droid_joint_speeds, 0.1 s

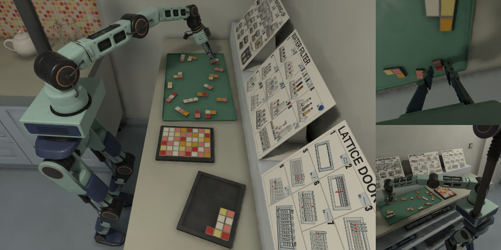R joints -57 81 -11 24 -12 59 58, 568 585 46, 46 3 -89, -7 100 0, 33. Torso joints 403. Base. Camera 515 -697 835, -4 69 -73, 100 7 1

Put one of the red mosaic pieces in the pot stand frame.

[0.01, 0.07, 0.00, -0.04, 0.00, -0.03, 0.01, 0.76, 0.000, 0.000, 0.000, 0.00]
